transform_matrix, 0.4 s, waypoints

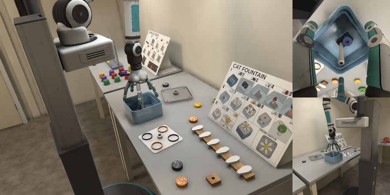R 322 86 125, 0 0 -100, 98 -18 0, 158, tips 0 -90 146, 86 -28 147, 53 72 147, -53 72 146, -86 -28 146. Base. Camera -122 -983 686, 36 82 -45, 87 -46 -14
matrix: 0.178 0.984 -0.003 0.322 0.984 -0.178 -0.001 0.086 -0.001 -0.003 -1.000 0.125; gripper: 0.158; thumb: 0.000 -0.090 0.146; index: 0.086 -0.028 0.147; middle: 0.053 0.072 0.147; ring: -0.053 0.072 0.146; little: -0.086 -0.028 0.146
base: 0.000 0.000 0.000

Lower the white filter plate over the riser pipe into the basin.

matrix: 0.178 0.984 -0.003 0.320 0.984 -0.178 0.000 0.069 0.000 -0.003 -1.000 0.158; gripper: 0.137; thumb: 0.000 -0.074 0.147; index: 0.072 -0.024 0.147; middle: 0.044 0.061 0.147; ring: -0.044 0.061 0.147; little: -0.072 -0.024 0.147
